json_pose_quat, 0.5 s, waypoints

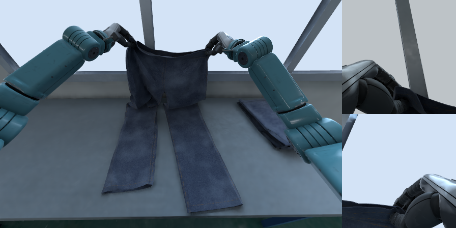R 781 -165 347, 67 44 -59, 72 -18 68, 0, tips 15 43 122, 21 57 125, 4 55 124. L 786 169 378, 67 -52 -53, -72 -25 -65, 0, tips 15 -42 122, 20 -55 125, 4 -54 124. Base. Head 0 40. Camera 199 0 466, 77 0 -64, 0 -100 0
{"right": {"position": [0.781, -0.165, 0.347], "rotation": [0.092, 0.628, 0.634, 0.441], "gripper": 0.000, "thumb": [0.015, 0.043, 0.122], "index": [0.021, 0.057, 0.125], "middle": [0.004, 0.055, 0.124]}, "left": {"position": [0.786, 0.169, 0.378], "rotation": [0.051, -0.629, 0.609, -0.480], "gripper": 0.000, "thumb": [0.015, -0.042, 0.122], "index": [0.020, -0.055, 0.125], "middle": [0.004, -0.054, 0.124]}, "base": [0.000, 0.000, 0.000], "head": [0.000, 0.699]}

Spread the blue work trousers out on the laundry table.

{"right": {"position": [0.734, -0.166, 0.297], "rotation": [-0.047, 0.626, 0.654, 0.423], "thumb": [0.018, 0.064, 0.112], "index": [0.020, 0.040, 0.118], "middle": [0.005, 0.049, 0.121]}, "left": {"position": [0.737, 0.171, 0.314], "rotation": [-0.092, -0.622, 0.625, -0.463], "thumb": [0.018, -0.065, 0.111], "index": [0.020, -0.038, 0.117], "middle": [0.005, -0.048, 0.121]}}
